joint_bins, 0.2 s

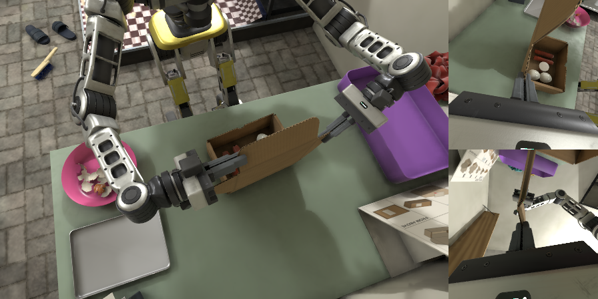R joints 63 32 -39 62 138 -78 79, 561 -114 1054, -1 100 0, -88 -1 -48, 2. L joints 66 29 -35 72 91 -88 -52, 573 125 977, 14 -73 -67, -99 -14 -5, 2. Torso joints 330. Base. Camera 674 -220 1498, -30 18 -94, 41 91 4

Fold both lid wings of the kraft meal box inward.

112 133 140 150 122 134 78 0 118 135 131 149 124 138 134 0 128 128 128 128
